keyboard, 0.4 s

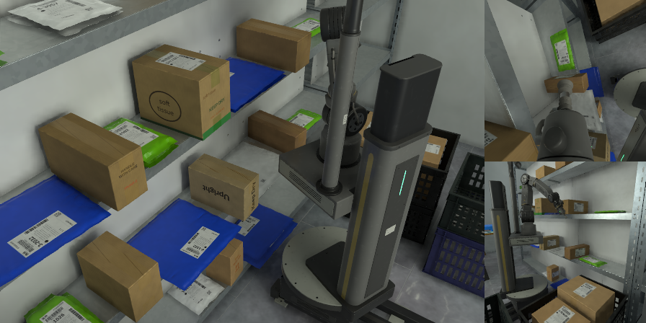R 372 851 1771, -1 84 54, 72 38 -57, 40. Base. Camera 1781, 0 60 80, 100 0 0

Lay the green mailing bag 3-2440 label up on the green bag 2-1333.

> r37
